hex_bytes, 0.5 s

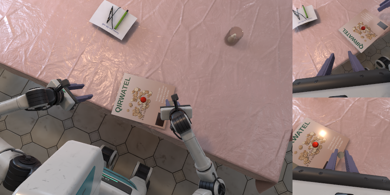R 120 999 212, -3 87 50, 100 0 6, 27. L -278 926 246, 37 87 32, 65 0 -76, 54. Camera 1081, 0 97 23, 100 0 0

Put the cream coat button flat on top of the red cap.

88F27C9259147FE63ED00800800800800800800947
